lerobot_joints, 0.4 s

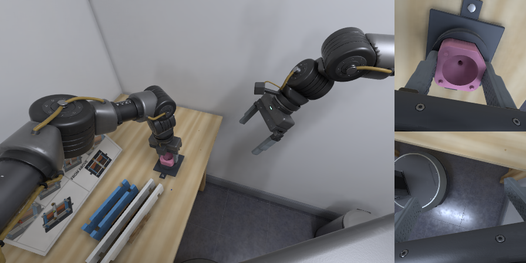R joints 106 63 -105 126 -56 15 73, 436 -263 255, 6 50 -87, 99 -11 0, 110. L joints 82 -9 -111 55 -70 4 124, 559 -9 46, 0 1 -100, -54 -84 -1, 56. Torso joints 788. Base. Head -14 49. Camera 126 -20 681, 64 -16 -75, -25 -97 0
{"right_j1.pos": 105.8, "right_j2.pos": 63.2, "right_j3.pos": -104.9, "right_j4.pos": 125.6, "right_j5.pos": -56.5, "right_j6.pos": 15.4, "right_j7.pos": 73.2, "right_grip.pos": 100, "left_j1.pos": 81.9, "left_j2.pos": -9.2, "left_j3.pos": -110.5, "left_j4.pos": 55.1, "left_j5.pos": -70.0, "left_j6.pos": 4.0, "left_j7.pos": 123.6, "left_grip.pos": 51, "t1.pos": 787.9, "forward.pos": 0.0, "left.pos": 0.0, "turn_left.pos": 0.0, "pan.pos": -14.4, "tilt.pos": 48.8}

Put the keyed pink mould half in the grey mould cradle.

{"right_j1.pos": 105.8, "right_j2.pos": 63.2, "right_j3.pos": -104.9, "right_j4.pos": 125.6, "right_j5.pos": -56.5, "right_j6.pos": 15.4, "right_j7.pos": 73.2, "right_grip.pos": 100, "left_j1.pos": 81.4, "left_j2.pos": -9.4, "left_j3.pos": -110.8, "left_j4.pos": 54.2, "left_j5.pos": -69.6, "left_j6.pos": 4.0, "left_j7.pos": 123.1, "left_grip.pos": 42, "t1.pos": 787.9, "forward.pos": 0.1, "left.pos": 0.0, "turn_left.pos": 0.0, "pan.pos": -14.3, "tilt.pos": 48.8}
